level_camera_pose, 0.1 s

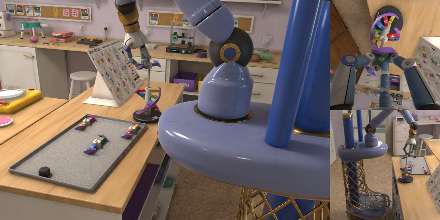R -82 267 1131, 24 94 24, -69 -1 72, 6, tips 0 -21 146, 5 3 146, -5 3 146. Base. Camera 1270, 2 38 93, 100 -4 0
R479567533524594524431499572006t500500500i500500500m500500500 B500500500

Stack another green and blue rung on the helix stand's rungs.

R479568532524594524431499572017t500522489i473485477m526485477
